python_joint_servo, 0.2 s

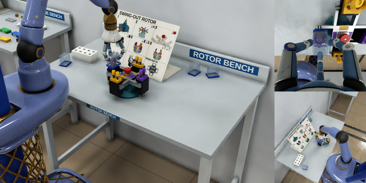R joints -7 18 -35 119 16 46 85, 418 -147 169, 3 1 -100, -53 -85 -3, 41, tips 0 -29 146, 25 16 146, -23 13 145. Torso joints 594. Base. Camera -783 -1144 943, 69 49 -53, 57 -82 -1
arm.servo_j([-0.119, 0.313, -0.602, 2.073, 0.279, 0.808, 1.475])
arm.gripper.move(0.041)
arm.move_thumb(0.000, -0.029, 0.146)
arm.move_index(0.025, 0.016, 0.146)
arm.move_middle(-0.023, 0.013, 0.145)
torso.move(0.594)
base.move(0.000, 0.000, 0.000)

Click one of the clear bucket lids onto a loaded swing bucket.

arm.servo_j([-0.134, 0.299, -0.606, 2.090, 0.260, 0.790, 1.481])
arm.gripper.move(0.026)
arm.move_thumb(0.001, -0.013, 0.140)
arm.move_index(0.006, 0.004, 0.137)
arm.move_middle(-0.006, 0.004, 0.138)
